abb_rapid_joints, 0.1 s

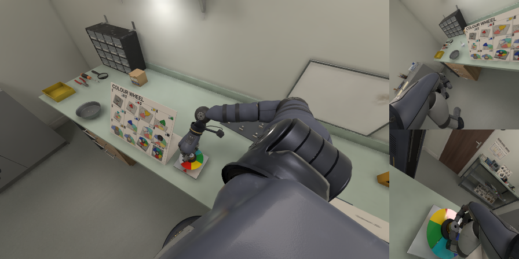R joints 13 67 -42 108 97 -61 -78, 347 -272 71, 0 0 -100, -11 99 0, 11, tips 17 28 106, 18 64 108, 7 44 71, -10 40 64, -21 40 57. L joints 68 61 -57 120 68 -75 32, 511 220 337, 0 0 -100, -92 39 0, 31, tips 16 -15 107, 16 -79 108, 6 -44 74, -10 -40 66, -21 -39 59. Torso joints 799. Head -45 52. Camera 103 -53 703, 44 -43 -79, -71 -71 0
T_ROB_R: MoveAbsJ [13.5,66.6,-41.5,107.8,96.5,-60.8,-78.1], vmax, fine, tool0;
T_ROB_R: g_MoveTo 11.0;
T_ROB_R: Set_thumb [17.4,27.9,106.1];
T_ROB_R: Set_index [17.6,64.2,107.6];
T_ROB_R: Set_middle [6.6,43.6,71.5];
T_ROB_R: Set_ring [-9.7,40.1,63.8];
T_ROB_R: Set_little [-20.9,39.5,57.3];
T_ROB_L: MoveAbsJ [68.0,61.5,-57.2,119.8,68.2,-74.9,31.9], vmax, fine, tool0;
T_ROB_L: g_MoveTo 30.9;
T_ROB_L: Set_thumb [16.0,-15.2,107.3];
T_ROB_L: Set_index [15.9,-78.5,107.9];
T_ROB_L: Set_middle [6.0,-43.7,74.3];
T_ROB_L: Set_ring [-9.9,-40.4,65.9];
T_ROB_L: Set_little [-21.2,-39.4,59.3];
Set_torso [798.7];
Set_head [-45.0,52.0];

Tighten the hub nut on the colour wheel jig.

T_ROB_R: MoveAbsJ [6.8,71.4,-39.7,112.6,92.9,-46.1,-62.1], vmax, fine, tool0;
T_ROB_R: g_MoveTo 0.0;
T_ROB_R: Set_thumb [18.4,38.9,102.1];
T_ROB_R: Set_index [19.6,52.2,102.6];
T_ROB_R: Set_middle [6.6,43.5,68.5];
T_ROB_R: Set_ring [-9.7,40.1,60.8];
T_ROB_R: Set_little [-20.4,39.7,56.0];
T_ROB_L: MoveAbsJ [68.1,61.5,-57.2,120.0,68.2,-75.0,32.0], vmax, fine, tool0;
T_ROB_L: g_MoveTo 31.5;
T_ROB_L: Set_thumb [15.9,-15.1,107.2];
T_ROB_L: Set_index [15.3,-79.0,107.6];
T_ROB_L: Set_middle [6.1,-43.7,73.7];
T_ROB_L: Set_ring [-10.0,-40.6,65.9];
T_ROB_L: Set_little [-20.9,-39.4,59.3];
